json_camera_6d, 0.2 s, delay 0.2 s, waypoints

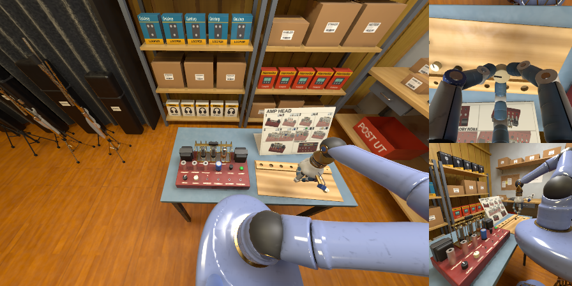R 419 171 699, 2 62 79, -86 -39 33, 18, tips 0 -16 146, 16 9 146, -15 9 146. Base. Head 0 52. Camera 795, 0 -61 -79
{"arm": {"position": [0.419, 0.171, 0.699], "rotation": [-0.512, 0.681, -0.522, -0.859, -0.394, 0.328], "gripper": 0.018, "thumb": [0.000, -0.016, 0.146], "index": [0.016, 0.009, 0.146], "middle": [-0.015, 0.009, 0.146]}, "base": [0.000, 0.000, 0.000], "head": [0.001, 0.909]}

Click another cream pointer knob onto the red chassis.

{"arm": {"position": [0.311, 0.165, 0.704], "rotation": [-0.064, 0.788, -0.612, -0.998, -0.050, 0.040], "gripper": 0.004, "thumb": [0.000, -0.005, 0.142], "index": [0.003, 0.002, 0.140], "middle": [-0.002, 0.001, 0.140]}, "base": [0.000, 0.001, 0.000], "head": [-0.005, 0.910]}
